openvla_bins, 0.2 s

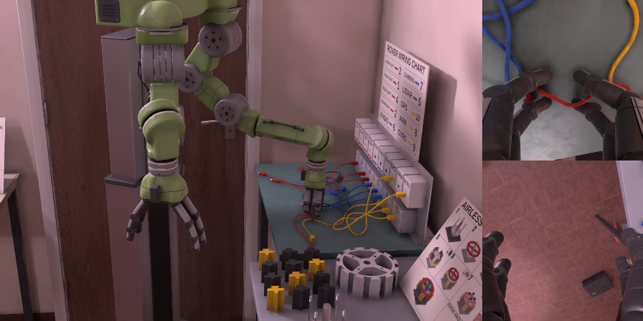R -158 160 1289, -1 93 37, 96 12 -27, 126, tips 18 -74 147, 18 74 147, -18 74 147, -18 -74 147. L 243 164 2053, -2 93 37, -26 35 -90, 21, tips 18 19 147, 18 -19 146, -18 -21 147, -18 19 146. Base. Camera 918, 1 -93 -37

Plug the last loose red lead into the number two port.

128 128 128 128 128 128 255 128 128 128 128 128 128 128 128 128 128 128 128 129 120 125 128 128 128 43 128 128 128 128 128 128 128 129 128 128 128 128 128 128 128
